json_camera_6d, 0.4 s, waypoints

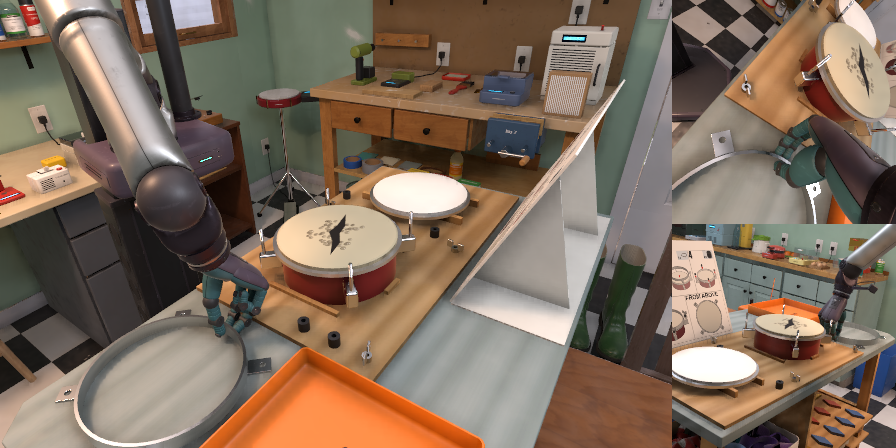R -164 153 658, -15 96 25, 62 -10 78, 8, tips 14 35 124, 22 56 124, 6 59 125, -10 42 57, -22 41 52. Base. Camera 469, -5 -86 -50
{"arm": {"position": [-0.164, 0.153, 0.658], "rotation": [-0.767, -0.274, 0.580, 0.623, -0.101, 0.776], "gripper": 0.008, "thumb": [0.014, 0.035, 0.124], "index": [0.022, 0.056, 0.124], "middle": [0.006, 0.059, 0.125], "ring": [-0.010, 0.042, 0.057], "little": [-0.022, 0.041, 0.052]}, "base": [0.000, 0.000, 0.000]}

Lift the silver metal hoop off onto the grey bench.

{"arm": {"position": [-0.164, 0.153, 0.659], "rotation": [-0.767, -0.274, 0.580, 0.623, -0.100, 0.776], "gripper": 0.024, "thumb": [0.015, 0.029, 0.124], "index": [0.024, 0.071, 0.125], "middle": [0.007, 0.066, 0.125], "ring": [-0.010, 0.040, 0.062], "little": [-0.021, 0.039, 0.059]}, "base": [0.000, 0.000, 0.000]}
